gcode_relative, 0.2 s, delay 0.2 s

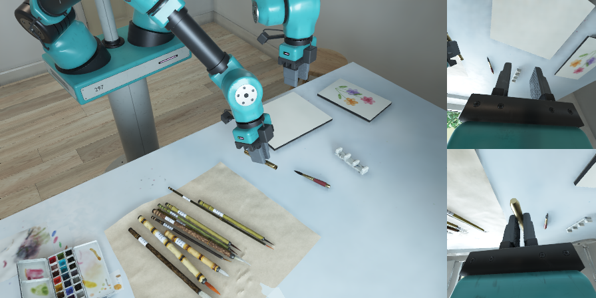R 767 -17 817, 34 6 -94, -18 98 0, 10. L 701 180 937, 11 1 -99, -6 100 0, 37. Camera 1169 -496 1445, -54 47 -70, 67 75 -1

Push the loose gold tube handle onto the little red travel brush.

T1 G91 G1 X-19.8 Y-18.6 Z1.0 A-0.4 B0.1 C8.4 S0.2
T2 G91 G1 X31.3 Y-20.4 Z-15.0 A0.2 B-2.7 C1.7 S29.5
